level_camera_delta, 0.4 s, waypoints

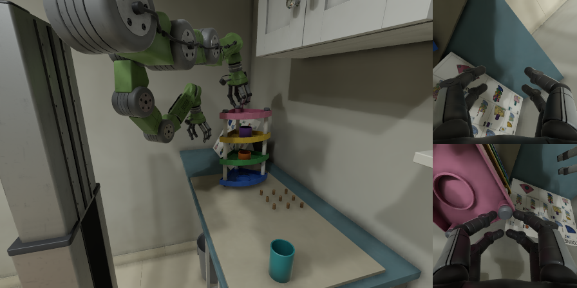R 114 114 996, 20 97 14, -58 0 82, 26, tips 18 -20 147, 18 22 146, -18 9 143, -18 -10 143. L -91 310 1130, 11 98 17, -84 0 55, 66, tips 18 41 147, 18 -41 147, -18 -41 147, -18 41 147. Base. Camera 478, 0 29 96, 100 0 0

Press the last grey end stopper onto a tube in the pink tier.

R500496500500500500509t500495500i500504501m500515503r500486503 L500500500t500500500i500500500m500500500r500500500 B500500500
